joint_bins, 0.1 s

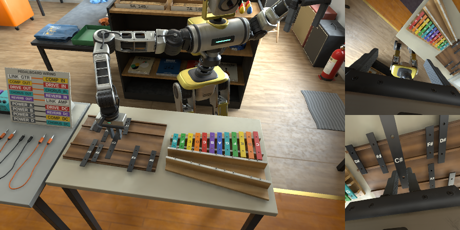R joints 59 104 -75 98 -85 73 23, 281 -564 118, 0 0 -100, -48 -88 0, 21. L joints 146 21 -106 68 -42 115 -129, 384 122 537, 0 0 -100, 0 -100 0, 110. Torso joints 443. Base. Camera 944 -542 852, -67 24 -70, 34 94 0

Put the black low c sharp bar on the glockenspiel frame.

128 121 133 136 123 132 144 0 128 128 128 128 128 128 128 255 128 128 128 128
